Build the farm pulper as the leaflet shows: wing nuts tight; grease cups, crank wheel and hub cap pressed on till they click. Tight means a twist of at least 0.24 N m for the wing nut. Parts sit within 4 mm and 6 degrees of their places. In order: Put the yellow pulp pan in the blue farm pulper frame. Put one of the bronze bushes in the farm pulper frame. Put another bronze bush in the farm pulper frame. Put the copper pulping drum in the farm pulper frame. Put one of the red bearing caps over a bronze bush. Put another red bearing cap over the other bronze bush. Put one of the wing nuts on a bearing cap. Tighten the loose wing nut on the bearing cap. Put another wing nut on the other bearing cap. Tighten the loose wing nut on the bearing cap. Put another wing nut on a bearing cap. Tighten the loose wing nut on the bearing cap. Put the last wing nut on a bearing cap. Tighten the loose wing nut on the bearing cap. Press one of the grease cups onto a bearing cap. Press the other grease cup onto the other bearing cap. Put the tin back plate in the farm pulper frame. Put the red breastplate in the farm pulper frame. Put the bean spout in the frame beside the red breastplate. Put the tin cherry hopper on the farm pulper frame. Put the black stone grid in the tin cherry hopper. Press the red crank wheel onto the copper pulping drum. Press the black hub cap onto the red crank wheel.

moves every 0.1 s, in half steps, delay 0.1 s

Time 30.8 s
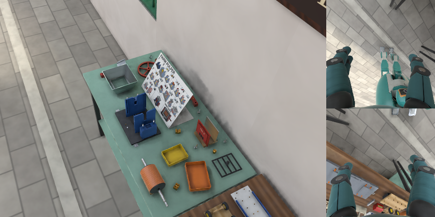C551 R549853245500600501407500536126t500425646i512574647m488574647e574786173 L437801313500600500593500464126t500575645i512426647m488426647e373774289

B537535484
B538536483
B539537483
B540537483
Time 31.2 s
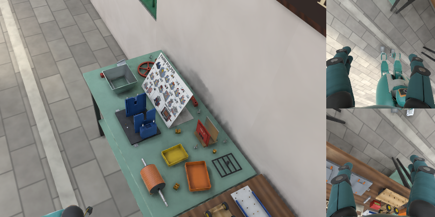C551 R544853260500600501409500541126t500425646i512574647m488574647e566786187 L436801334500600500591500459126t500575645i512426647m488426647e371774312

B542538482
B542538482
B543539481
B543540481
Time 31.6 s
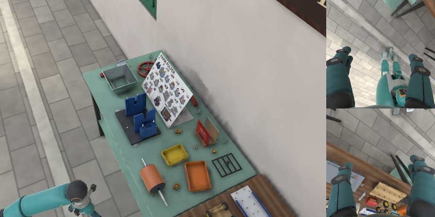C551 R539853277500600501411500546126t500425646i512574647m488574647e557786202 L435801356500600500589500454126t500575645i512426647m488426647e369774338

B543540481
B544541481
B543540481
B543540481
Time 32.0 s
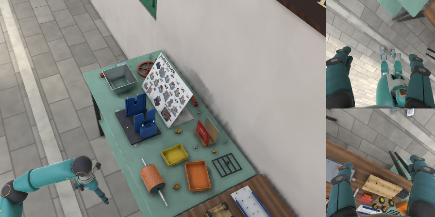C551 R535853295500600501414500551126t500425646i512574647m488574647e549786219 L436801380500600500586500449126t500575645i512426647m488426647e369774365

B543540481
B543540481
B543540482
B543539482
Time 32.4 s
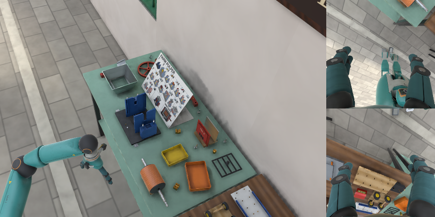C551 R532853313500600501417500556126t500425646i512574647m488574647e542786236 L438801403500600500583500444126t500575645i512426647m488426647e371774392

B542538482
B541538482
B539537483
B539536483
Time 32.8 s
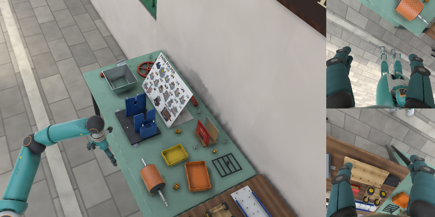C551 R531853330500600501420500560126t500425646i512574647m488574647e536786254 L442801426500600500580500440126t500575645i512426647m488426647e374774419

B538535483
B537534484
B536533485
B534532485
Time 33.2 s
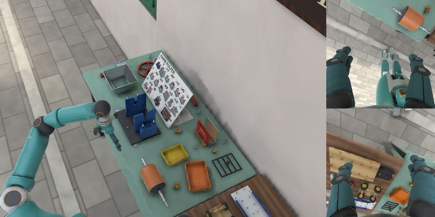C551 R530853346500600501423500564126t500425646i512574647m488574647e531786269 L446801446500600500577500436126t500575645i512426647m488426647e377774442

B532531485
B530528487
B529527488
B528526488
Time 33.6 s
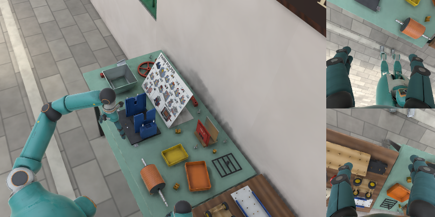C551 R530853359500600501426500567126t500425646i512574647m488574647e528786283 L449801462500600500574500433126t500575645i512426647m488426647e382774462

B526524488
B524522490
B522520491
B519518491
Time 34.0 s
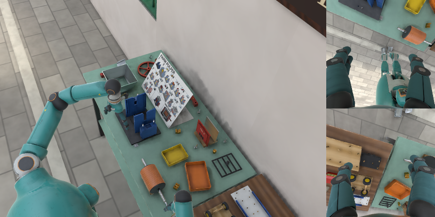C551 R530853370500600500428500570126t500425646i512574647m488574647e526786294 L454801476500600500572500431126t500575645i512426647m488426647e386774479

B517517492
B515515493
B513513494
B511510495
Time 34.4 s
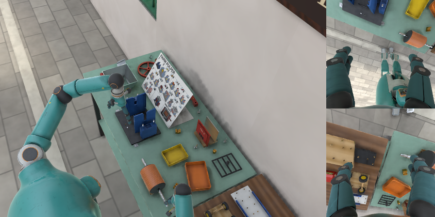C551 R531853377500600500430500571126t500425646i512574647m488574647e525786302 L456801485500600500570500429126t500575645i512426647m488426647e389774489

B509508496
B507506497
B505504498
hold
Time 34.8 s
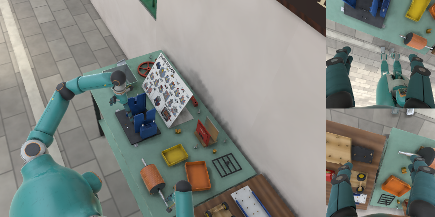C551 R531853380500600500431500572126t500425646i512574647m488574647e524786306 L458801489500600500569500428126t500575645i512426647m488426647e391774495

B504503499
B511508497
B521515493
B530522490
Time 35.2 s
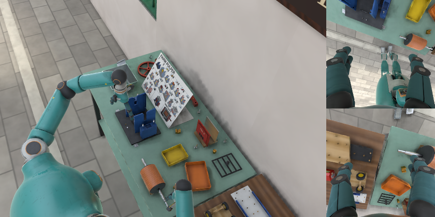C551 R532853382500600501431500573126t500425646i512574647m488574647e524786308 L459800491500600500569500428126t500575645i512426647m488426647e392774498

B538528488
B543531487
B546533486
B547533485
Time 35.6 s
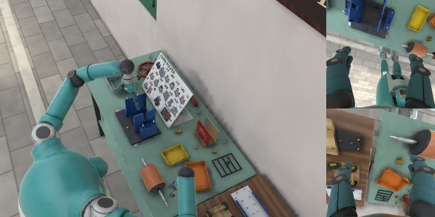C551 R536853399500600501434500575126t500425646i512574647m488574647e525786322 L468801510500600500566500425126t500575645i512426647m488426647e399774517

B545531486
B540528488
B533523490
B525518492
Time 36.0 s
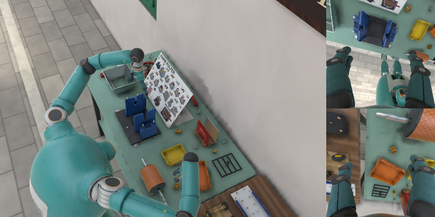C551 R542853416500600500437500578126t500425646i512574647m488574647e528786340 L478801530500600500563500423126t500575645i512426647m488426647e410774540

B515511495
hold
hold
L501500487t500499500i500501500m500501500 B500500500
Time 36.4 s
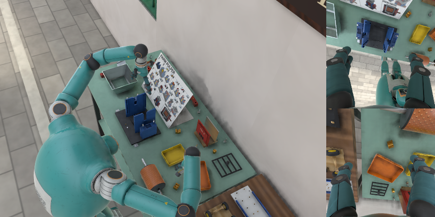C551 R543853421500600500438500578126t500425646i512574647m488574647e529786347 L481801536500600500562500422126t500575645i512426647m488426647e415774549

L524524467500502500500t500495500i500505500m500505500e510486492
L546556446499506502500e523472482
L557576427500506500500t500495500i500505500m500505500e538484478
L558582419500506500500t500496500i500504500m500504500e552514477
